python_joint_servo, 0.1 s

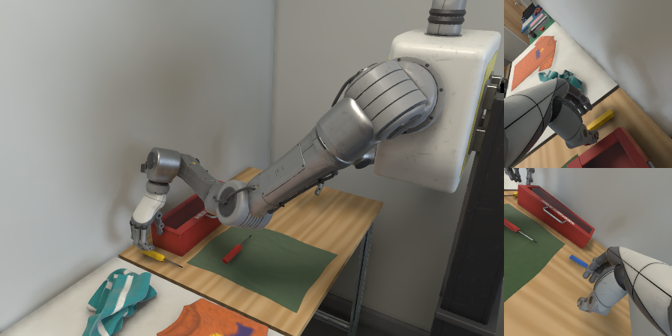R joints -4 42 -47 135 -7 -79 59, 406 -218 927, 0 0 -100, 100 1 0, 39, tips 14 23 134, 25 78 136, 6 78 135, -12 79 131. L joints 41 9 -25 57 5 -99 114, 700 218 874, -1 -25 -97, -3 -97 25, 42, tips 14 -22 134, 25 -80 135, 6 -80 135, -11 -79 131. Torso joints 891. Base. Camera -85 913 1570, 49 -77 -42, -84 -54 1
right.servo_j([-0.067, 0.724, -0.814, 2.349, -0.127, -1.373, 1.025])
right.gripper.move(0.039)
right.move_thumb(0.014, 0.023, 0.134)
right.move_index(0.025, 0.078, 0.136)
right.move_middle(0.006, 0.078, 0.135)
right.move_ring(-0.012, 0.079, 0.131)
left.servo_j([0.709, 0.150, -0.442, 1.000, 0.088, -1.728, 1.990])
left.gripper.move(0.042)
left.move_thumb(0.014, -0.022, 0.134)
left.move_index(0.025, -0.080, 0.135)
left.move_middle(0.006, -0.080, 0.135)
left.move_ring(-0.011, -0.079, 0.131)
torso.move(0.891)
base.move(0.000, 0.000, 0.000)

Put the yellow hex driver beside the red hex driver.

right.servo_j([-0.067, 0.725, -0.814, 2.350, -0.126, -1.373, 1.025])
right.move_ring(-0.011, 0.078, 0.131)
left.servo_j([0.720, 0.138, -0.473, 0.907, 0.075, -1.658, 2.001])
left.gripper.move(0.038)
left.move_thumb(0.014, -0.025, 0.134)
left.move_index(0.025, -0.077, 0.135)
left.move_middle(0.006, -0.079, 0.135)
left.move_ring(-0.011, -0.078, 0.131)
